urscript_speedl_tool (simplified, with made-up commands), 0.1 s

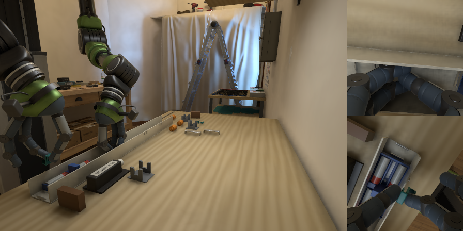R -264 173 382, 0 100 0, -98 0 -20, 24, tips 0 -13 147, 12 49 147, -12 5 144. L -177 229 535, 0 100 -1, -36 -1 -93, 0, tips 0 0 142, 12 -2 144, -12 1 144. Base. Camera 246, 0 22 97, 100 0 0

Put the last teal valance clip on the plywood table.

right: speedl(in_tool([0.053, 0.019, -0.011, 0.00, 0.00, 0.00]), a=5)
right: rq_move(240)
right: set_thumb([0.000, 0.000, 0.000])
right: set_index([0.000, 0.000, 0.000])
right: set_middle([0.000, 0.000, 0.000])
left: speedl(in_tool([0.000, 0.000, 0.000, 0.00, 0.00, 0.00]), a=5)
left: rq_move(254)
left: set_thumb([0.000, 0.000, 0.000])
left: set_index([0.000, 0.000, 0.000])
left: set_middle([0.000, 0.000, 0.000])
set_base([0.000, 0.000, 0.00])
